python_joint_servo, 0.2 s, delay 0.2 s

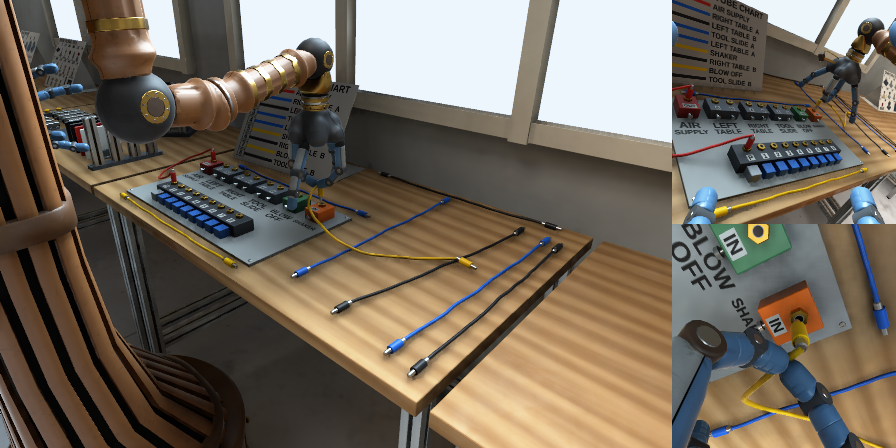R joints -44 -11 36 108 6 -99 78, 470 -233 99, 0 0 -100, 36 -93 0, 0, tips 0 -9 166, 120 0 175, 0 9 166, -120 0 175. L joints 13 -56 33 98 126 -90 34, 122 297 244, 84 -55 2, -19 -26 95, 195, tips 0 110 179, 110 0 179, 0 -109 179, -109 0 179. Torso joints 622. Camera -220 -1006 505, 63 64 -44, 72 -70 0
right.servo_j([-0.769, -0.189, 0.634, 1.888, 0.109, -1.735, 1.361])
right.gripper.move(0.000)
right.move_thumb(0.000, -0.009, 0.166)
right.move_index(0.120, 0.000, 0.175)
right.move_middle(0.000, 0.009, 0.166)
right.move_ring(-0.120, 0.000, 0.175)
left.servo_j([0.227, -0.972, 0.576, 1.707, 2.197, -1.567, 0.585])
left.gripper.move(0.195)
left.move_thumb(0.000, 0.110, 0.179)
left.move_index(0.110, 0.000, 0.179)
left.move_middle(0.000, -0.109, 0.179)
left.move_ring(-0.109, 0.000, 0.179)
torso.move(0.622)

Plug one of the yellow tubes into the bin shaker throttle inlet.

right.servo_j([-0.767, -0.186, 0.636, 1.877, 0.108, -1.725, 1.356])
right.move_thumb(0.000, 0.005, 0.154)
right.move_index(0.117, 0.000, 0.176)
right.move_middle(0.000, -0.012, 0.149)
right.move_ring(-0.116, 0.000, 0.177)
left.move_middle(0.000, -0.110, 0.179)
left.move_ring(-0.110, 0.000, 0.179)
